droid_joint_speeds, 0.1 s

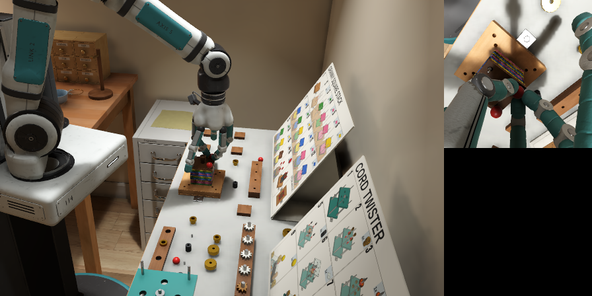R joints -33 5 122 0 53 33, 407 231 88, 0 0 -100, 100 0 0, 9, tips 0 -13 146, 89 -29 145, 7 10 146, -7 10 146, -89 -29 145. Torso joints 540. Base. Camera 748 -686 658, -28 82 -49, 94 34 3

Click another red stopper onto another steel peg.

[0.00, 0.02, 0.01, 0.00, -0.03, 0.00, 1.00, 0.000, 0.080, -0.060, 0.000, 0.000, 0.000, -0.040, -0.050, -0.050, 0.040, -0.050, -0.050, 0.000, 0.000, 0.000, 0.000, 0.000, 0.000, 0.00]
